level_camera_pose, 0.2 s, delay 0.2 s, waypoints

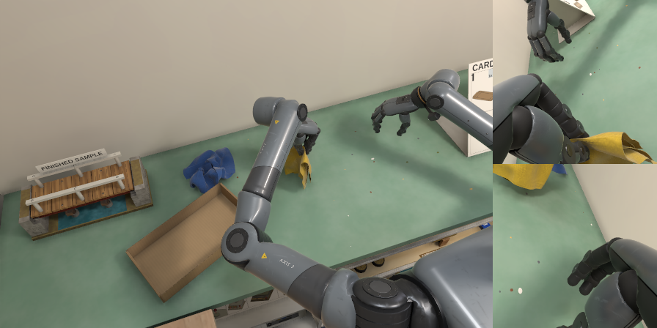R 392 931 879, 0 100 0, -93 0 38, 50, tips 17 14 124, 27 80 125, 6 80 125, -16 80 121. L 113 882 768, 0 100 1, -88 0 -47, 0, tips 16 -35 124, 24 -49 124, 6 -49 125, -13 -48 121. Camera 1027, -5 77 63, 100 7 0
R598733470500600500407500538050t500500500i500500500m500500500r500500500 L528721442500600501412500453000t500500500i500500500m500500500r500500500

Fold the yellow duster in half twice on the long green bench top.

Rt500499500m500501499 L525723434500600500412500453000t503480493i499510496m500505497
